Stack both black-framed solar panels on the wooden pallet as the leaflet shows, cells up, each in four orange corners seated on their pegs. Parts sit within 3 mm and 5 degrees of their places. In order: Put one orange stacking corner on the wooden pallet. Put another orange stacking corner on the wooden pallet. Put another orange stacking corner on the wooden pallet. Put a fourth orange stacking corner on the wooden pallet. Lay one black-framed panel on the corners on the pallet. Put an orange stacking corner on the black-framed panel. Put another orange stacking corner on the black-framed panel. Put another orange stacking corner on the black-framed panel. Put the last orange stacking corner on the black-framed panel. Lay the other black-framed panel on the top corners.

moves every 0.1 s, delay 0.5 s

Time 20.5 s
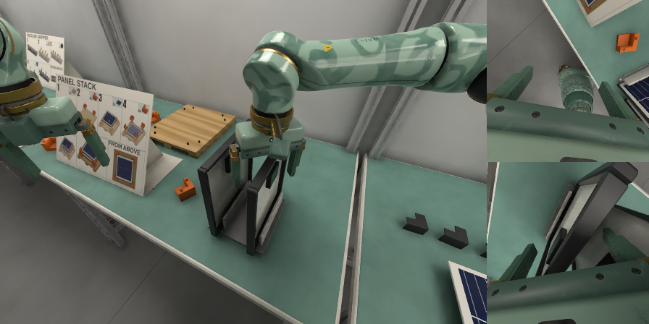C542 R510576323501600500404501472110e582517315 L415566320500600500596500528110e381525258

R501499499 L501499499
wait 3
R500498499 L501498499
R500494499e500494498 L500493499e502489498
R500487499e500487496 L500486499e504479495
R501479499501500500500e501479494 L501478499501500500500e504470495
R501474498e500476493 L501473498e505467495
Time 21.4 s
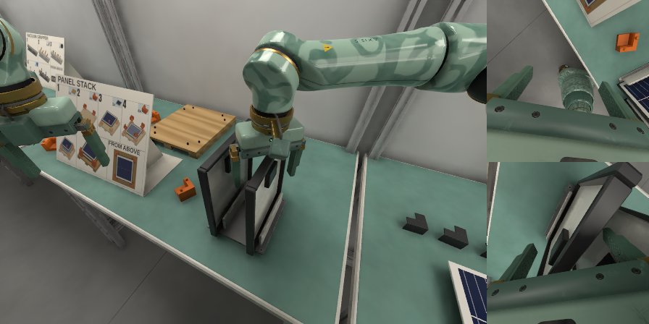C542 R510575323501600500404501472110e582517315 L415566320500600500596500528110e381525258

R501474499e500477494 L500473498e506470495
R500478500e500480495 L500478499e505476497
R500480500e500480495 L500480500e504477497
R500480499e500479495 L500480500e505477498
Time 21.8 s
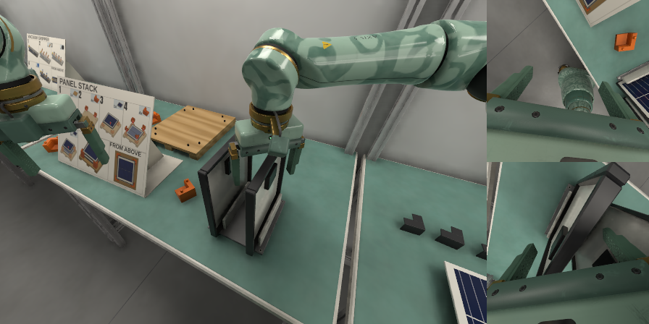C542 R509575325501600500404501472110e581517316 L414565322500600500596500528110e381523259

R500480499e500479495 L501480499e504478498
R500481499e499480496 L501480499e504479498
R500480500e499479496 L500480500e504478498
R500479500e499478496 L500480500e504477498
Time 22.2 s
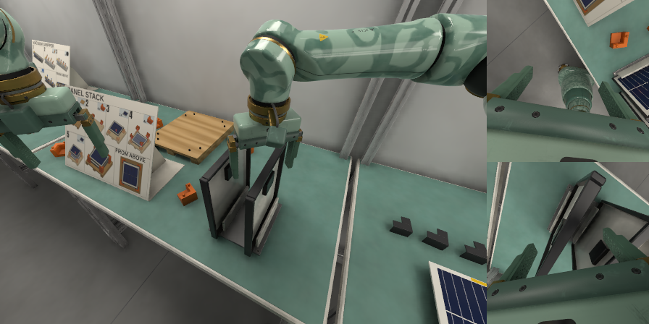C542 R509573328501600500404501472110e580515316 L413564324500600500596500528110e383519259

R500478500e499477496 L500478500e504476498
R500477500e499476496 L500477500e505475498
R501480500e499478496 L500480500e504477499
R501485500e500482497 L500485500e503481499
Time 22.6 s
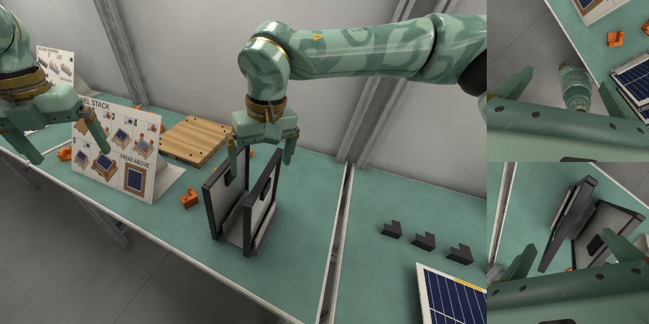C542 R508574331501600500404501472110e579516317 L412564327500600500596500528110e384519262

R500492500e499489499 L500492500e502488500
R500498500 L500498500
R500500500499500500500
hold
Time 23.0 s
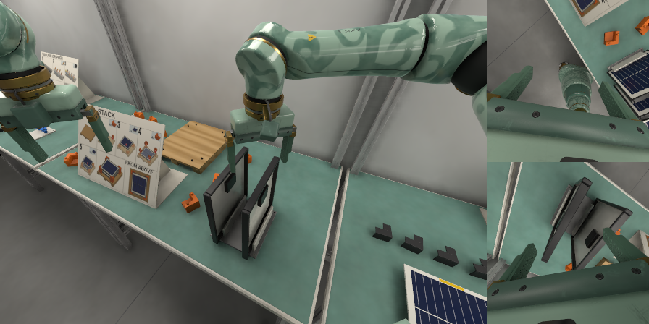C542 R507574333501600500404501472110e578515318 L412565330500600500596500528110e385518263

hold
hold
B501501500
B502502499
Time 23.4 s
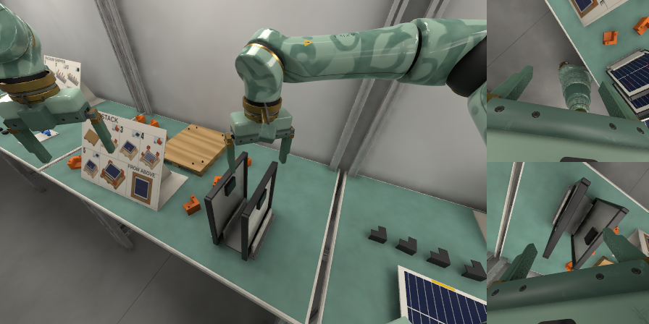C542 R507576334501600500404501472110e578516319 L411567330500600500596500528110e385518264

B504504498
B506506498
B509508498
B511510497
B513512495
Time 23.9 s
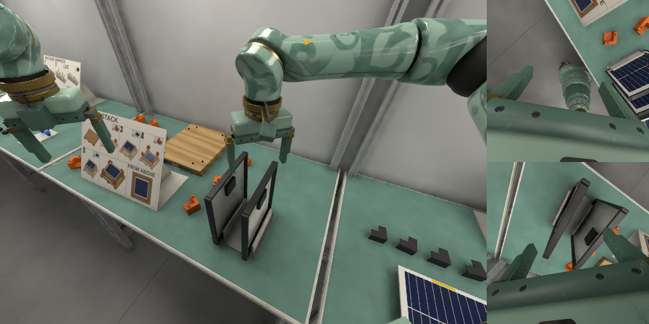C542 R507576334501600499404501472110e577516319 L411567330500600500596500528110e385518264

B515514495
B517515495
B519517494
B520519493
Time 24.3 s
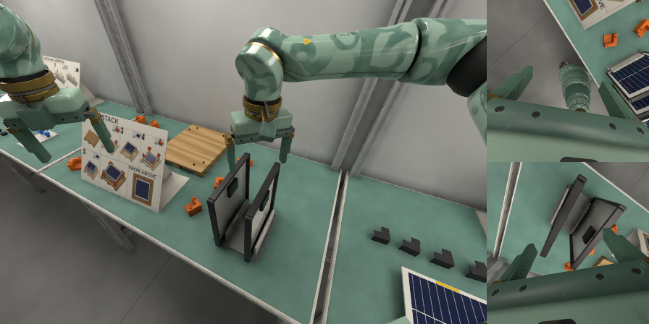C542 R507576334501600499404501472110e577516319 L411566330500600500596500528110e384518265

B522520493
B523521493
B524522492
B525523491
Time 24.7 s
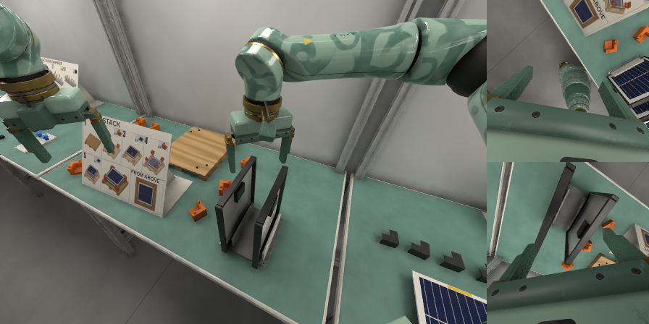C542 R507576334501600499404501472110e576516319 L411567330500600500596500528110e384518265

B527524491
B528525491
B528526491
B528526491
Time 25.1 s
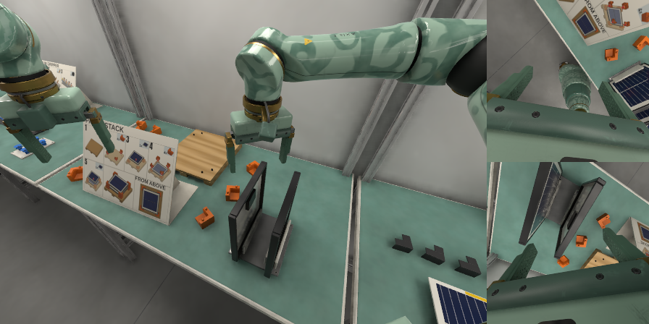C542 R507576334501600499404501472110e577516319 L411567330500600500596500528110e385518264

B528526491
B528526491
B528526491
B528525491
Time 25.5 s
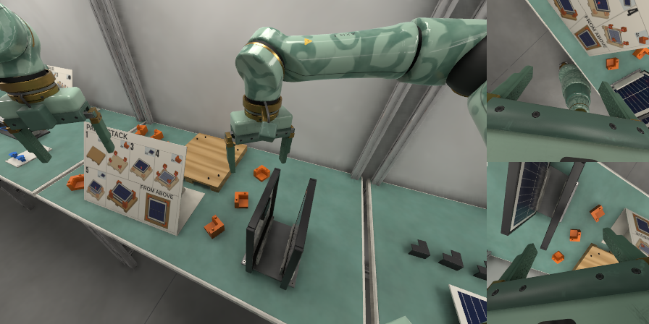C542 R507576334501600499404501472110e576516319 L412567330500600500596500528110e384518265

B527525491
B527524491
B526523492
B524522492
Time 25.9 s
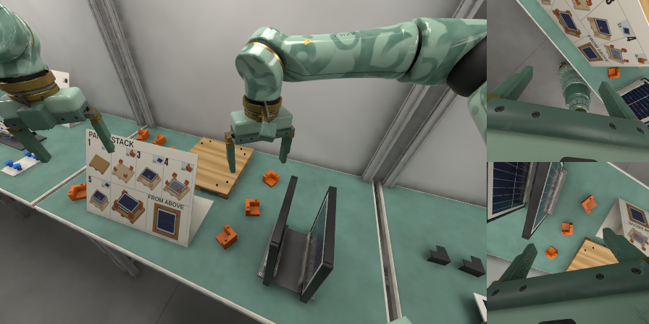C542 R507576334501600499404501472110e576516319 L411566330500600500596500528110e384518265

B523522492
B522520493
B520519494
B518517494
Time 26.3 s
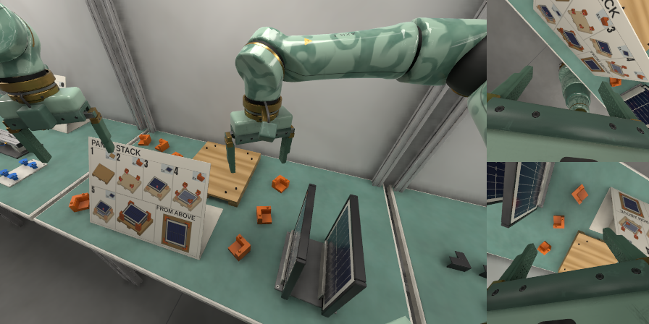C542 R507576334501600499404501472110e578516319 L412567330500600500596500528110e385518264

B517516494
B515514495
B513512496
B511510497
